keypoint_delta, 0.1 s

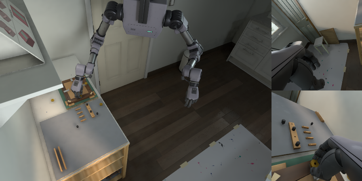R -371 1079 906, 0 100 -3, -25 -2 -97, 17, tips 14 29 124, 22 61 125, 5 59 125, -12 43 56, -28 40 51. L 445 940 772, -1 100 0, 14 1 99, 34, tips 15 -23 124, 23 -71 125, 5 -71 125, -11 -40 66, -27 -38 60. Base. Camera 1142, 6 73 68, 100 -8 0

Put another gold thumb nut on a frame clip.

R504501498500500482490500521t504511497i499493498m500496498r500500500l500499500 L500500500502499504500499495t500500500i500500500m500500499r500500500l500500499 B500500500
